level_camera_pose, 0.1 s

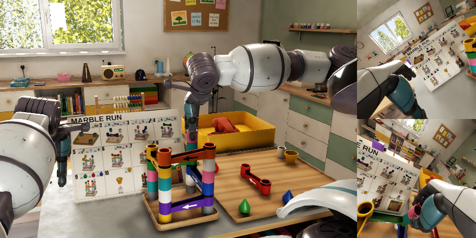R 47 363 1038, -1 100 0, 1 0 100, 31, tips 21 31 153, 34 81 154, 9 83 154. L -327 398 853, -5 98 20, 24 21 -95, 119, tips 22 14 152, 30 -130 154, 6 -130 154. Camera 604, 0 29 96, 100 -1 0
R512591509499600500501500600031t500500500i500500500m500500500 L418600463495598520524521405119t500500500i500500500m500500500

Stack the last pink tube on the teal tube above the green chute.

R512591509499600500501500600033t500499500i500502500m500501500
